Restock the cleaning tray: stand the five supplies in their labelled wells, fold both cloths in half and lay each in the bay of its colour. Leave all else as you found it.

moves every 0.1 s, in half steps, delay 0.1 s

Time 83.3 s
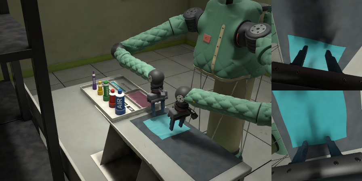C528 R533707574508598484414499448051e471657694 L552710542492598516414501449051e666642471

R500522500 L501524503
R501516503 L503518503
R501508503
L501506503
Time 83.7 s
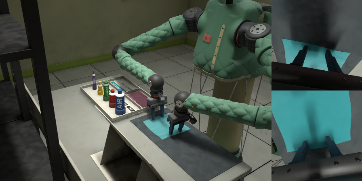C528 R533713574508598484414498448051e473660695 L552716542492599515414501449051e666644472

R501504503498500499490 L501506503500500500490
R501504503498500499490 L501506503500500500490
R501504503500500500490 L501504503500500500490
R499504502499500502494 L499504502500500500493
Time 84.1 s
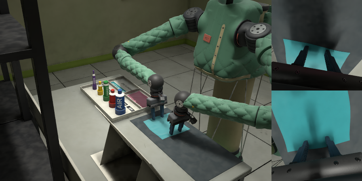C528 R533713574508598483414498448041e473660695 L552716542492599515414501449042e666644472

hold
R499504502500500500500
hold
hold
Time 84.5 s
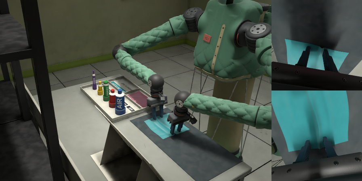C528 R533713574508598484414498449036e473660695 L552716542492599515414501449036e666644472

R499504502499500502490 L501504503500500500490
R499502504499500502490 L501504503500500500490
R499502504500500500495 L501502503500500500495
hold
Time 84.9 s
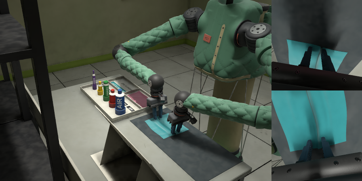C528 R533713574508598484414498449026e473660695 L552716542492599515414501449027e666644472

hold
hold
R499502504500500500490 L501502503500500500490
R499500502500500500490 L501502503500500500490
